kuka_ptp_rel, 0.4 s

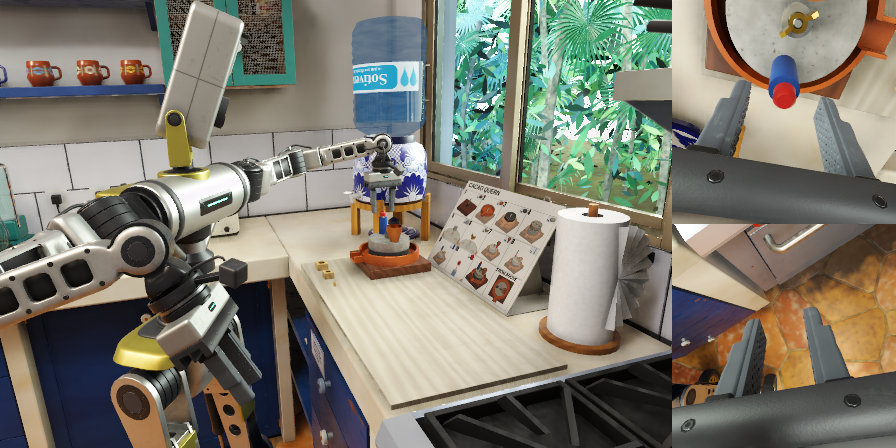R joints 131 104 -117 135 -97 77 19, 358 -352 196, 49 12 -86, 25 -97 0, 31. L joints 78 92 -67 80 -91 101 -67, 329 602 192, 0 0 -100, -82 -58 0, 50. Torso joints 488. Base. Camera 622 -776 531, -30 92 -27, 95 30 -4

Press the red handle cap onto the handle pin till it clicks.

L: PTP_REL {A1 2.56, A2 0.58, A3 4.19, A4 2.78, A5 -0.41, A6 6.71, A7 2.10}
L: GRIP(69.9)
